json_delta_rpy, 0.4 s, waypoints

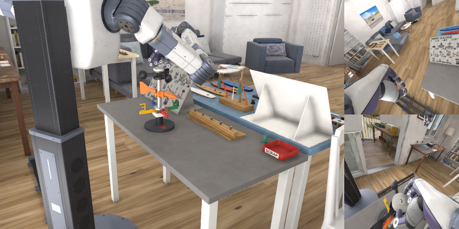R 435 -107 307, -36 0 -93, 0 100 0, 28, tips 15 18 108, 16 77 108, 6 46 63, -10 43 56, -22 42 51. L 419 402 513, 5 -13 -99, -94 -35 0, 0, tips 15 -38 125, 16 -56 126, 6 -44 74, -10 -40 66, -22 -39 59. Base. Camera -754 -812 598, 82 44 -36, 47 -88 0

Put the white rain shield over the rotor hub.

{"right": {"position": {"x": 0.4, "y": -0.9, "z": -13.9}, "grip": 0.14, "thumb": {"thumb_x": 0.8, "thumb_y": 11.3, "thumb_z": -3.1}, "index": {"index_x": 1.4, "index_y": -12.9, "index_z": -4.3}, "middle": {"middle_x": 0.0, "middle_y": -0.8, "middle_z": 0.7}, "ring": {"ring_x": -0.1, "ring_y": -0.6, "ring_z": 0.1}, "little": {"little_x": 0.4, "little_y": 0.0, "little_z": 0.0}}, "left": {"position": {"x": -0.3, "y": -0.3, "z": 0.2}, "thumb": {"thumb_x": -0.7, "thumb_y": -0.2, "thumb_z": -0.2}, "index": {"index_x": -0.2, "index_y": -0.1, "index_z": 0.0}, "middle": {"middle_x": 0.0, "middle_y": 0.0, "middle_z": 0.1}, "ring": {"ring_x": -0.1, "ring_y": -0.4, "ring_z": -0.6}, "little": {"little_x": 0.4, "little_y": 0.1, "little_z": 0.2}}}
